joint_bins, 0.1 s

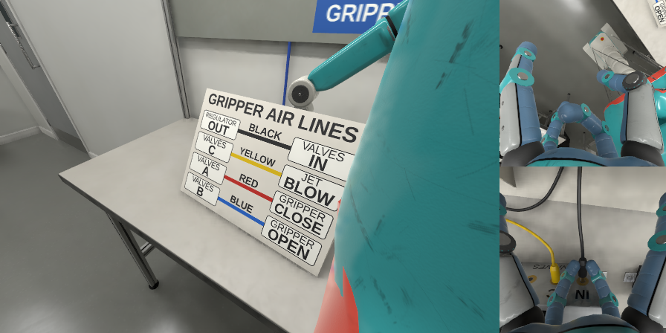R joints 11 82 -51 88 86 -51 48, 285 -575 57, -3 5 -100, 73 -68 -6, 95, tips 0 -95 109, 95 0 109, 0 14 125, -14 0 125. L joints 113 32 -58 73 -69 114 -16, 416 46 602, 0 0 -100, 0 -100 0, 50, tips 0 32 123, 73 0 123, 0 -32 123, 17 0 79. Torso joints 660. Base. Head -57 35. Camera 123 -74 411, 44 -69 -58, -84 -54 0

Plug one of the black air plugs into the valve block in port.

128 128 128 128 128 128 127 163 128 128 128 128 128 128 128 128 128 128 128 128 128 128 128 128 128 128 128 100 128 128 128 128 128 128 128 128 128 128 128 128 128 128 128 128 128 128
